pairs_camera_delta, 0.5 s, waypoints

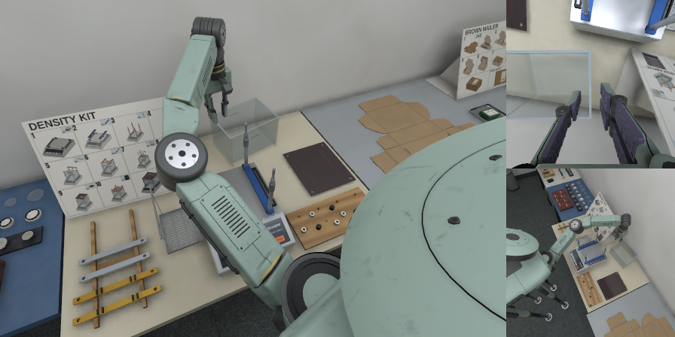R -111 -177 839, -1 66 75, -84 41 -37, 30. Base. Camera 1542, 1 -65 -76

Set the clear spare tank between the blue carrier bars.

position x=-1 y=+54 z=+67 rotation rx=+0.8 ry=-0.4 rz=-0.5 | base forward=+0 left=+0 turn_left=+0.0
